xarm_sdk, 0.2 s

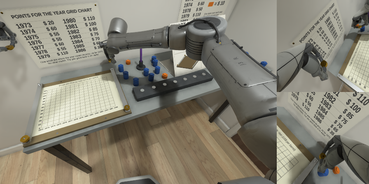R 777 84 865, -1 0 -100, 87 49 -1, 10, tips 17 32 121, 19 68 123, 7 48 68, -11 47 60. L 672 476 1024, -1 0 -100, -96 27 1, 10, tips 17 -33 122, 18 -69 123, 7 -48 68, -11 -47 60. Base. Camera 136 -6 1274, 67 -8 -74, -12 -99 0
right.set_servo_cartesian([776.8, 83.8, 864.6, -179.5, -0.1, 119.4])
right.set_gripper_position(80)
right.move_thumb(16.7, 32.2, 121.4)
right.move_index(18.9, 68.0, 123.4)
right.move_middle(6.9, 48.3, 68.2)
right.move_ring(-10.8, 46.9, 60.2)
left.set_servo_cartesian([672.1, 476.1, 1024.0, 179.7, -0.3, -105.5])
left.set_gripper_position(78)
left.move_thumb(16.8, -32.9, 121.8)
left.move_index(18.2, -68.8, 123.5)
left.move_middle(7.0, -48.4, 67.8)
left.move_ring(-10.8, -46.7, 60.4)
base.move(0.0, 0.0, 0.0)

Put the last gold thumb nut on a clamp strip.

right.set_servo_cartesian([776.3, 84.1, 857.9, -179.9, 0.0, 119.4])
right.set_gripper_position(0)
right.move_thumb(17.7, 42.1, 118.5)
right.move_index(20.2, 57.6, 119.2)
right.move_middle(6.9, 47.8, 68.6)
right.move_ring(-10.8, 46.3, 60.3)
left.set_servo_cartesian([675.0, 484.5, 975.0, 179.9, 0.1, -105.4])
left.set_gripper_position(0)
left.move_thumb(17.8, -44.7, 118.9)
left.move_index(20.1, -58.0, 119.5)
left.move_middle(7.0, -48.5, 68.2)
left.move_ring(-10.8, -46.7, 60.3)
base.move(-0.1, 0.2, 0.0)
